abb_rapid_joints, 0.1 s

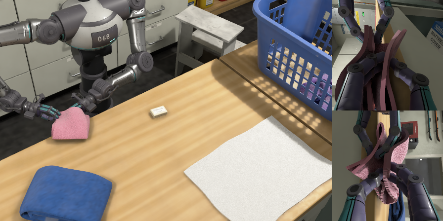R joints 28 106 94 121 -126 49 9, 253 -289 26, 79 60 -13, 11 8 99, 2, tips 0 -9 98, 8 5 99, -8 4 98. L joints 36 -9 107 82 -149 -19 2, 270 -254 6, 24 -96 -15, -4 15 -99, 3, tips 0 7 97, 8 -6 97, -8 -9 97. Torso joints 297. Camera 1234 -649 1076, -53 46 -71, 61 79 5
T_ROB_R: MoveAbsJ [28.0,106.4,94.1,120.7,-125.5,48.7,8.5], vmax, fine, tool0;
T_ROB_R: g_MoveTo 1.9;
T_ROB_R: Set_thumb [0.0,-8.5,97.9];
T_ROB_R: Set_index [7.6,5.3,99.1];
T_ROB_R: Set_middle [-7.6,4.0,97.8];
T_ROB_L: MoveAbsJ [36.3,-8.7,106.8,82.0,-149.1,-18.7,1.7], vmax, fine, tool0;
T_ROB_L: g_MoveTo 3.3;
T_ROB_L: Set_thumb [0.0,7.0,96.6];
T_ROB_L: Set_index [7.6,-6.4,97.5];
T_ROB_L: Set_middle [-7.6,-9.0,97.3];
Set_torso [296.7];

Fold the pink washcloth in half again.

T_ROB_R: MoveAbsJ [27.9,106.8,93.7,120.6,-125.8,49.3,8.6], vmax, fine, tool0;
T_ROB_R: g_MoveTo 0.0;
T_ROB_R: Set_thumb [0.0,13.6,85.3];
T_ROB_R: Set_index [7.6,-13.6,89.1];
T_ROB_R: Set_middle [-7.6,-11.8,89.7];
T_ROB_L: MoveAbsJ [36.3,-8.8,106.8,81.8,-149.1,-18.6,1.7], vmax, fine, tool0;
T_ROB_L: g_MoveTo 24.3;
T_ROB_L: Set_thumb [0.0,19.1,95.5];
T_ROB_L: Set_index [7.6,-18.0,96.4];
T_ROB_L: Set_middle [-7.6,-18.1,96.2];
